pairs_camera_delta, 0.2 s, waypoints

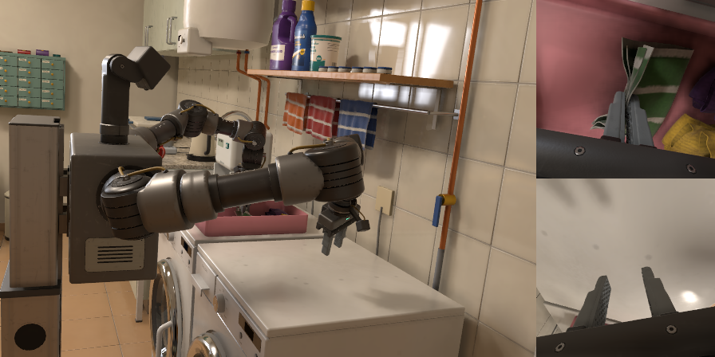R 165 174 1350, -10 82 57, -71 34 -61, 39. L -84 113 1916, -14 98 16, 92 7 39, 4. Base. Camera 1375, 8 -98 -18

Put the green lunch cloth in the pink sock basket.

R: position x=+0 y=+0 z=+0 | L: position x=-3 y=+1 z=+1 rotation rx=-0.4 ry=-0.2 rz=+0.7 grip=+2 | base forward=+0 left=+0 turn_left=+0.0
